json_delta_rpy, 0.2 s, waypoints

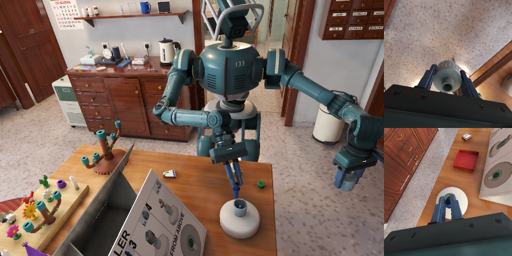R 617 99 164, 59 35 -73, 50 -86 0, 12. L 520 438 133, 0 0 -100, 47 -88 0, 52. Base. Camera 1144 131 723, -80 -25 -55, -25 97 -7

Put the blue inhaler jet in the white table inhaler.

{"right": {"position": {"x": 16.3, "y": 11.4, "z": -9.3}, "rotation": {"roll": 0.0, "pitch": -0.1, "yaw": 0.0}, "grip": 0.00}, "left": {"position": {"x": 0.3, "y": 0.2, "z": -0.5}, "rotation": {"roll": -0.1, "pitch": 0.1, "yaw": 0.0}, "grip": 0.38}}
